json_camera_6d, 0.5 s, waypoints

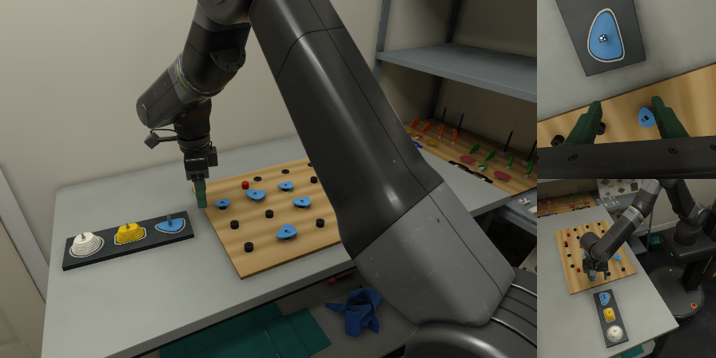R -156 35 800, 2 85 52, -19 -51 84, 61. Base. Camera 519, -2 -85 -52
{"arm": {"position": [-0.156, 0.035, 0.800], "rotation": [-0.982, 0.113, -0.153, -0.190, -0.507, 0.841], "gripper": 0.061}, "base": [0.000, 0.000, 0.000]}

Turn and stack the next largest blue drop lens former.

{"arm": {"position": [-0.042, 0.010, 0.861], "rotation": [-0.993, -0.044, 0.112, 0.119, -0.521, 0.846], "gripper": 0.058}, "base": [0.000, 0.000, 0.000]}
